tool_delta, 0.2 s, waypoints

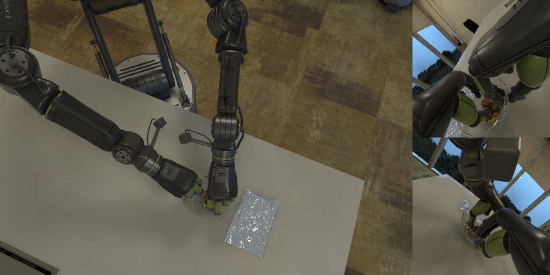R -5 822 173, 38 90 -20, 80 -43 -42, 1, tips 15 38 124, 24 53 126, 6 54 125, -10 42 58, -22 41 52. L 49 834 141, -1 96 -27, 5 27 96, 29, tips 15 -24 124, 24 -69 126, 6 -69 125, -10 -41 62, -22 -40 57. Camera 1621, 3 93 37, 100 -3 0

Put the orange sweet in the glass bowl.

R500500500500500500499t500507498i499497498m500497499r500499501l500500500 L499496486500500500499t500499500i500501500m500499500r500500502l500500501
